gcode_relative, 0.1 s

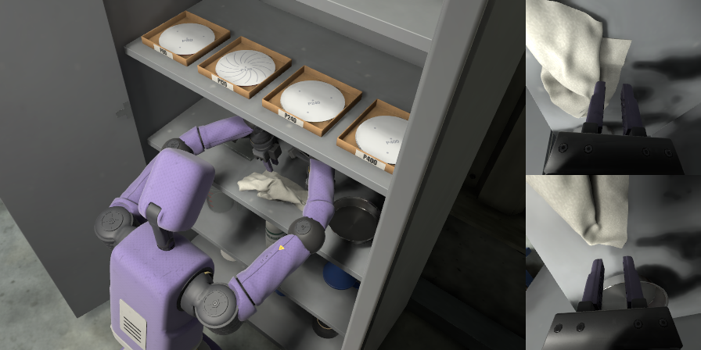R 533 -107 63, 11 8 -99, 99 -4 11, 22. L 544 57 62, 18 -17 -97, 98 9 16, 18. Camera -225 -531 1110, 51 42 -75, 63 -78 0

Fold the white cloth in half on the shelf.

T1 G91 G1 X2.1 Y4.7 Z-3.2 A0.3 B1.0 C0.9 S21.6
T2 G91 G1 X1.2 Y3.6 Z-2.4 A-1.2 B1.3 C5.1 S17.9
